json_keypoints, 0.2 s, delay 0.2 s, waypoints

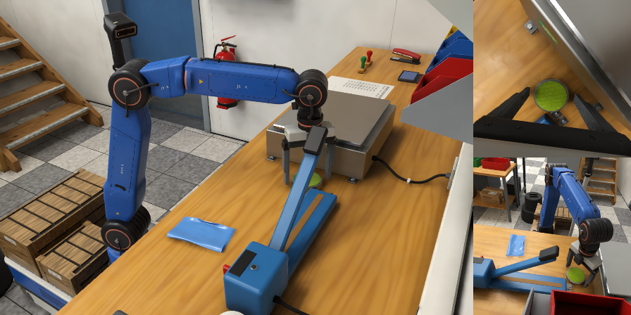R 874 140 884, 1 0 -100, 76 65 1, 114. Camera 1227 -770 1559, -47 71 -53, 85 52 -5
{"arm": {"points": [872.6, 140.3, 1004.1, 822.6, 96.8, 883.6, 925.0, 183.8, 884.6]}}

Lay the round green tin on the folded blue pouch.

{"arm": {"points": [872.5, 141.5, 998.4, 821.7, 97.6, 878.4, 924.0, 184.6, 878.4]}}
